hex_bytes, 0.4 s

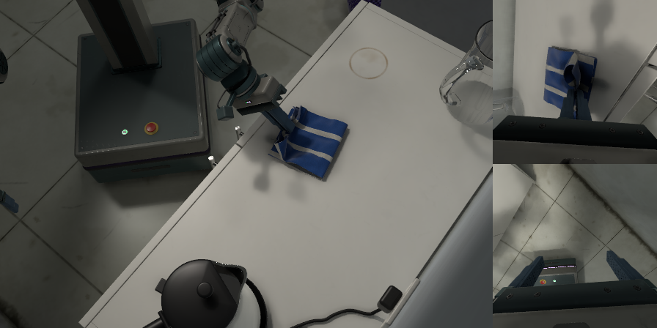R -702 1139 430, 0 100 0, -99 0 -11, 110. L -9 1013 550, 59 74 -33, -70 67 26, 4. Camera 1839, -8 91 42, 100 9 0

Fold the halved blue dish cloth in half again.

8008008008008008000008007F57D3800800800C8F
